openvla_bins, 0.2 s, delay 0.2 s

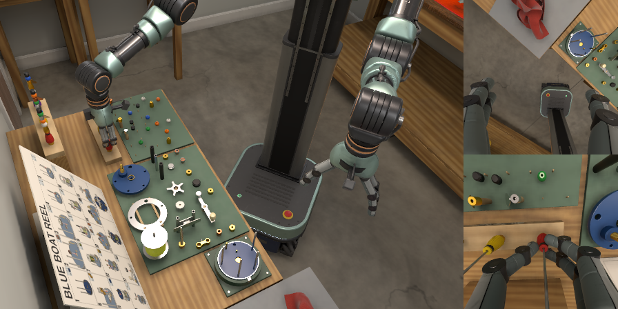R -380 -47 1268, -8 66 75, 48 68 -55, 7, tips 0 -12 146, 12 14 147, -12 12 147. L 226 82 879, -7 66 75, -92 -34 21, 126, tips 0 75 145, 12 -74 147, -12 -74 147. Base. Camera 1007, 7 -66 -75

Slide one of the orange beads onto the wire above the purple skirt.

128 128 128 128 128 128 36 128 128 127 128 125 128 128 127 127 128 128 128 128 128 128 255 128 128 128 128 128 128 128 128 128 128 128 128
